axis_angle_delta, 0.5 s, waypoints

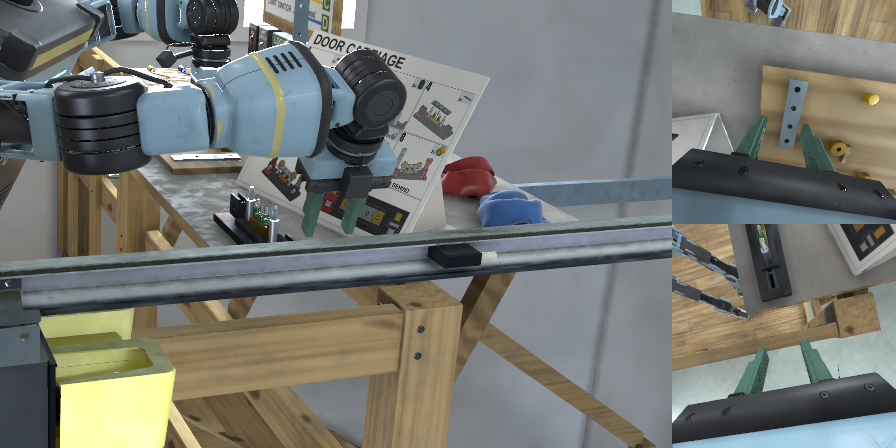R 594 -198 108, -18 33 -93, 88 48 0, 45. L 329 384 67, 0 0 -100, -38 93 0, 46. Base. Camera 674 -1553 555, -5 95 -31, 99 8 8

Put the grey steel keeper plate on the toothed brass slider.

right position: 0.0 0.0 0.0
left position: -0.3 1.5 -4.4; rotation: 0.05 0.06 1.00 4.2
base: 0.0 0.0 0.0
